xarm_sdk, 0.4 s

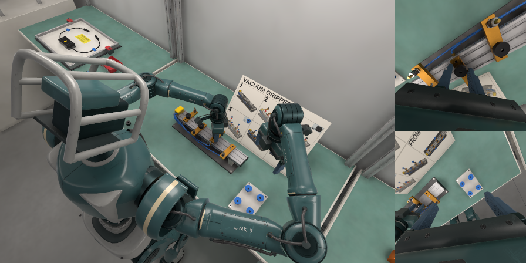R 386 -350 276, 0 0 -100, -55 -83 0, 110. L 467 -99 95, 0 0 -100, 78 62 0, 34. Base. Camera -68 -392 923, 48 36 -80, 60 -80 0
right.set_servo_cartesian([386.4, -350.1, 276.2, -179.9, -0.2, -33.5])
right.set_gripper_position(850)
left.set_servo_cartesian([466.7, -99.0, 95.0, -179.9, 0.2, 128.4])
left.set_gripper_position(265)
base.move(0.0, 0.0, 0.0)

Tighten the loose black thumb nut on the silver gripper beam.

right.set_servo_cartesian([386.3, -350.1, 276.3, -179.9, -0.2, -33.5])
left.set_servo_cartesian([466.6, -99.1, 95.0, -179.5, -0.1, 177.7])
